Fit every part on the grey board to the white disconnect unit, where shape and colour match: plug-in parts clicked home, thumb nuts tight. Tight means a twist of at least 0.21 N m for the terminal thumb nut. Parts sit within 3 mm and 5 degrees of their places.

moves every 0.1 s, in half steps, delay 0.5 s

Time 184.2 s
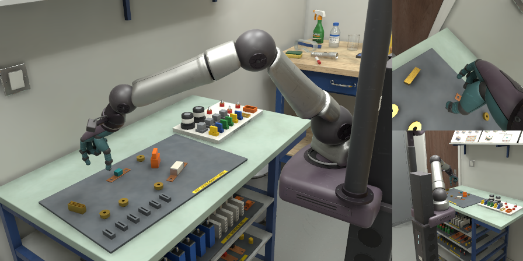C524 R423633494500600500411500545040t515509624i515584626m506543574r490540566l479539560e534552482

R496534485501498502500
hold
hold
R502498503498500501500
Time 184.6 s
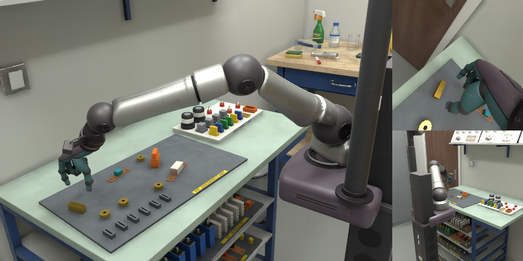C524 R413640477501600500410501543040t515509624i515584626m506543574r490540566l479539560e526565475

hold
hold
R503508500
R502520499500502500500
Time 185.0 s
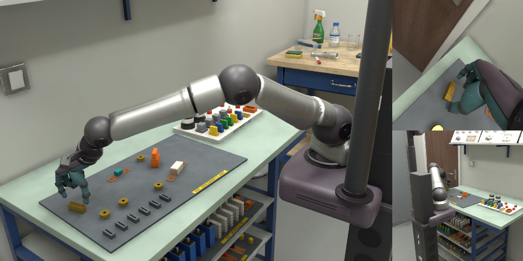C524 R412646474500600500409500542040t515509624i515584626m506543574r490540566l479539560e523570473

R503526500
R503524500
R503520500
R503520500
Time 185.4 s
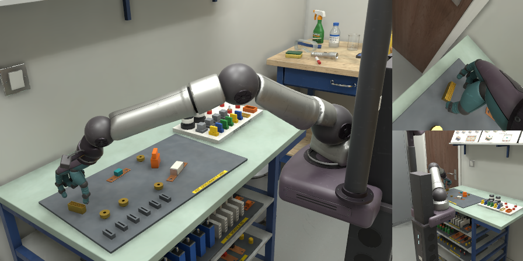C524 R412646474500600500409500542040t515509624i515584626m506543574r490540566l479539560e523570473

R503512500
hold
hold
R503498500
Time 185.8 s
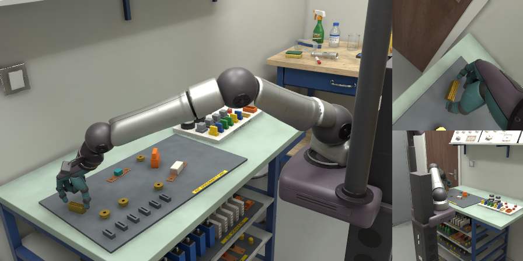C524 R411651474500600500410500543040t515509624i515584626m506543574r490540566l479539560e523572473

hold
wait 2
R504498502
R504496502
R504496502
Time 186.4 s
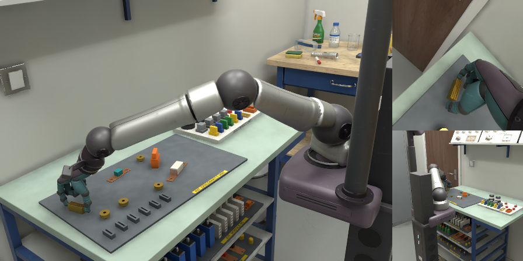C524 R411653474500600500410500543040t515509624i515584626m506543574r490540566l479539560e522573472

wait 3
Rt500505500i500496500
hold
Ri500496500
Rt500503500i500495500
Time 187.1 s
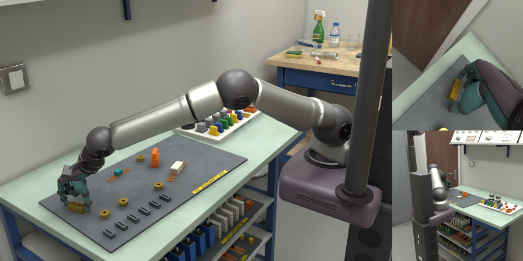C524 R412653474500600500410500543040t515509624i515584626m506543574r490540566l479539560e522573472

Rt500503500i500495500
Rt500504500i500495500
Rt500502500i500497500
Rt500507499i500492499m500500498r500501498l500500499
Rt501513498i502487497m500500497r500500497l501500497
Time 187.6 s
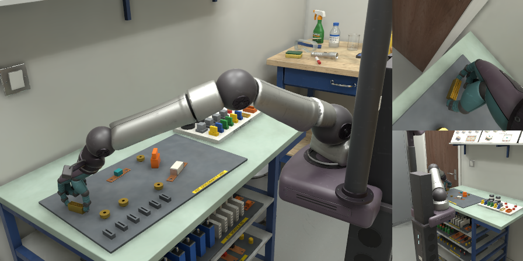C524 R412653474500600500410500543033t515514624i515580626m506543574r490540566l479539560e522573472

Rt501514498i502485497m500500497r500500497
Rt501516497i502485497m500500497r500500497l501500497
Rm500500497r500500497
Rm500500497r500500497l500500498
Rt501515498m500500497r500500497l500500498
hold
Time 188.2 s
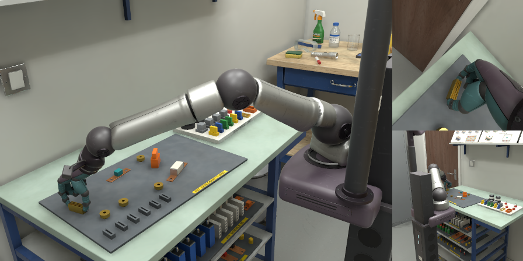C524 R412653474500600500410500543029t515516624i515576625m506543572r490540564l479540558e522573472

Rm500500497r500501497l500501498
R504486502
R504468502
R510444510m500501498r499501499l500501498
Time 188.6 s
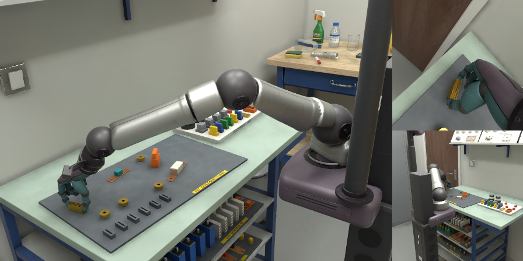C524 R412653474500600500410500543028t515516624i516576625m506543568r491540560l479540555e522573472

R520428523
R535422546500502500500
R552428568500504500500m500501499r500502499
R567444587
R575462598500504500500
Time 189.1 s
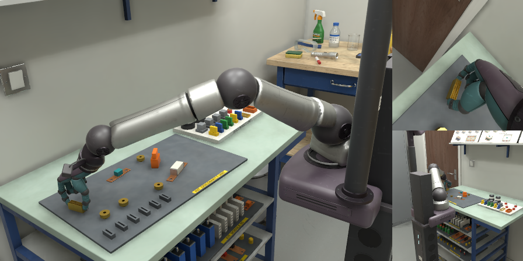C524 R412651475500600500410500543029t515516624i516575625m506543565r491541557l479541553e523572473

R580478605
R582490606
R584496607500504500500
R585498604
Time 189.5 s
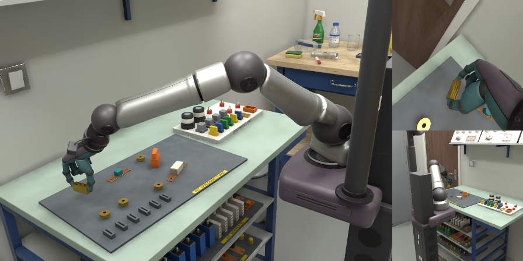C524 R417639481500600500410500544029t515516624i516575625m506545563r490542556l478541551e528561476

R586498606502504499500
R584498607
R584498607502504499500
R586498606
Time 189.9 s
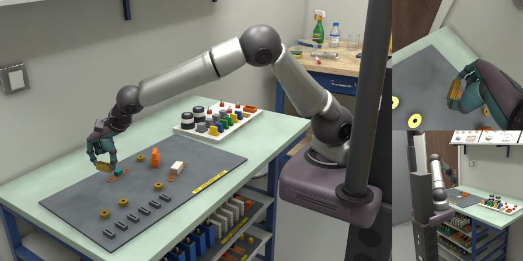C524 R430634499500600500411500545029t515516624i516575625m506545562r490543556l478541551e538548483

R586498603500504500500
R586498603
R585498604499504498500
R586498606
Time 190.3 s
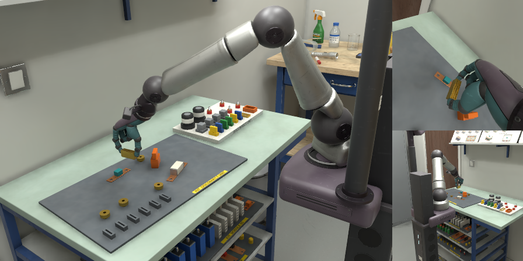C524 R445634518500600500412500547029t515516624i516575625m506545562r490543556l478541551e547539491

R587498604500504500500
R589498603500504500500
R588498601500504500500
R588498601
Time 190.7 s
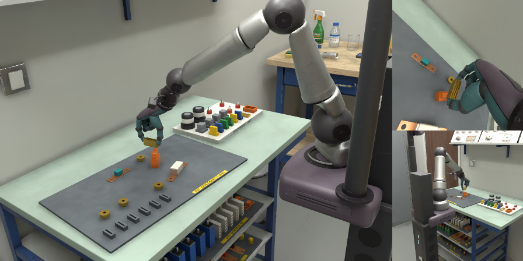C524 R460634537500600500413500549029t515516624i516575625m506545562r490543556l478541551e555534501

R588498601500504500500
R589496603
R591498602500504500500
R591498602
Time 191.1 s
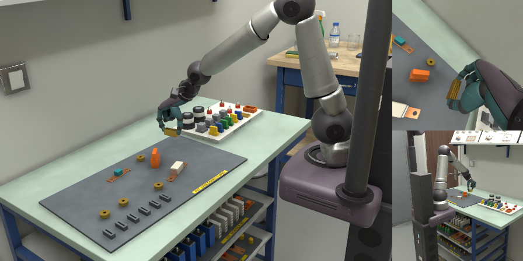C524 R475634556500600500414500551029t515516624i516575625m506545562r490543556l478541551e563530511

R591498602500504500500
R591498602
R591500599500504500500
R593500598e526508541
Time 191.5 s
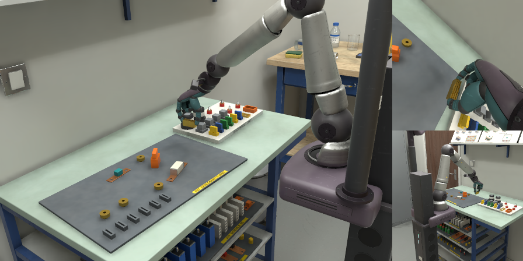C524 R490634574500600500415500553029t515516624i516575625m506545562r490543556l478541551e572529520

R593498598e523510540
R593498598500504500500t502516498
R591500599
R591506596500504500500
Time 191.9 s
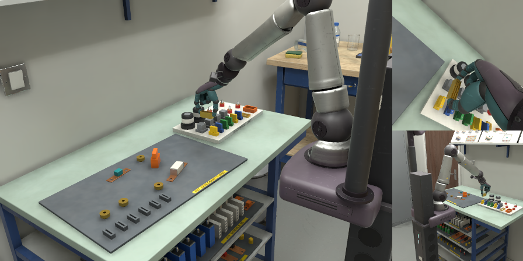C524 R506634592500600500416500554029t515516624i516575625m506545562r490543556l478541551e579529528

R585516588
R576530576503504500500
R557540557
R537548535
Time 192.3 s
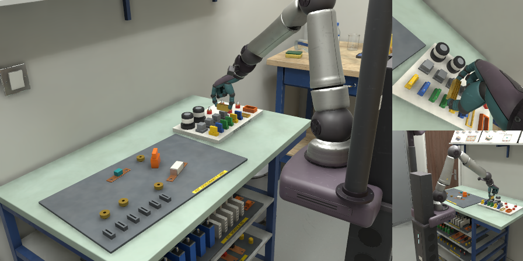C524 R522634610500600500417500556029t515516624i516575625m506545562r490543556l478541551e583531536

R519540515500502500500
R509524506
R503508500
hold
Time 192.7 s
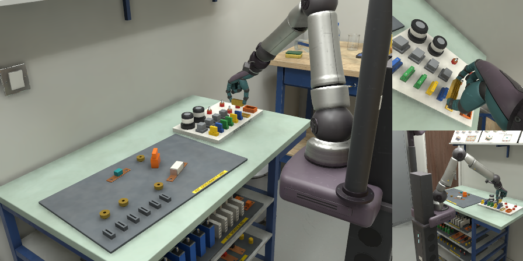C524 R537637626500600500418500557029t516516624i516576625m506545562r490543556l478541551e587535545

hold
hold
hold
R500498497
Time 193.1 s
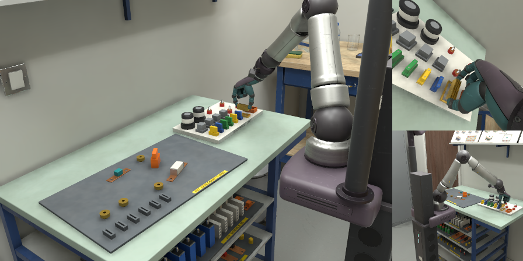C524 R542644631500600500419500559029t516516624i516576625m506545562r490543556l478541551e590538552

R499498496
hold
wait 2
R502510499500498500500
R502522499
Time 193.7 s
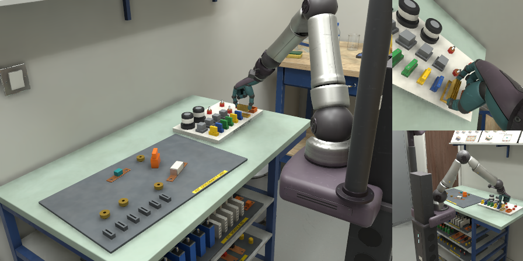C524 R541644631500600500419500559029t516516624i516576625m506545562r490543556l478541551e590538552

R503524500
R502518503
R501512504
R501508504
R500508500
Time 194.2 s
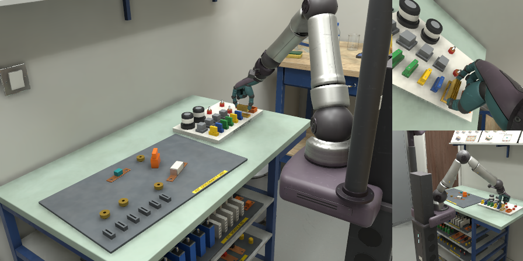C524 R541645631500600500419500558029t516516624i516576625m506545562r490543556l478541551e590539552

R500506497
R500506497
hold
hold
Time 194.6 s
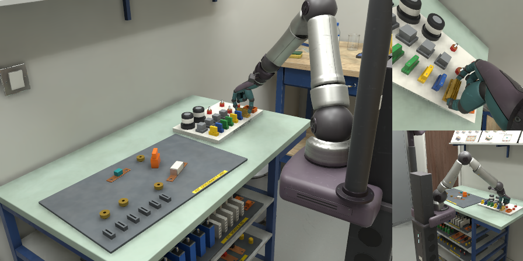C524 R541649632500600500419500558029t516516624i516576625m506545562r490543556l478541551e590540555

R503508498t501523495i502480496
R503512498t501525494i502478495
R504516495
R504520495t501524495i502477495
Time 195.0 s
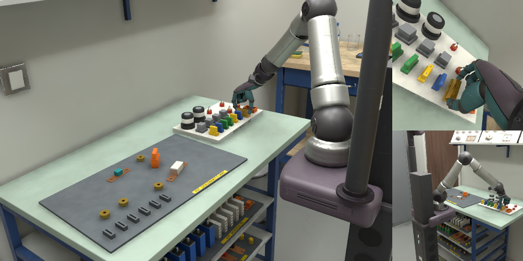C524 R541649632500600500419500558030t516516625i516575625m506545562r490543556l478541551e590541556

R505522494
R505524494
Rt501523495
hold
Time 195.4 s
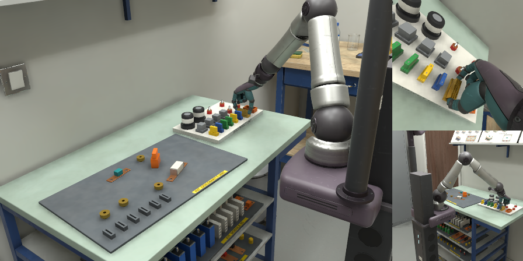C524 R541650632500600500419500558029t516517624i515575625m506545562r490543556l478541551e591541556

R505518496
hold
hold
R502510499t500511498i501487498
